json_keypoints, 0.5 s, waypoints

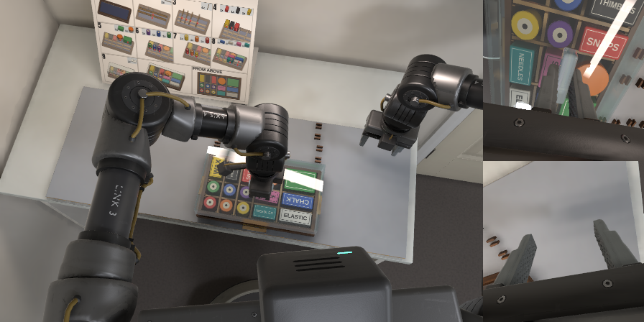R 503 -301 92, 0 0 -100, -41 -91 0, 69. L 424 -4 93, 0 0 -100, 97 -25 0, 13. Base. Camera 103 57 1113, 35 -2 -93, -8 -100 -1
{"right": {"points": [502.7, -301.4, 212.3, 520.8, -260.8, 92.3, 484.3, -342.1, 92.4]}, "left": {"points": [423.5, -4.3, 212.8, 440.1, -8.0, 92.9, 407.7, 0.3, 92.8]}, "base": [0.0, 0.0, 0.000]}

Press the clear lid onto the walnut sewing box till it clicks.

{"right": {"points": [502.6, -301.4, 212.3, 520.8, -260.5, 92.3, 484.0, -342.4, 92.4]}, "left": {"points": [423.1, -3.6, 202.3, 433.3, -5.7, 82.4, 413.7, -0.7, 82.3]}, "base": [-0.1, 0.0, 0.000]}
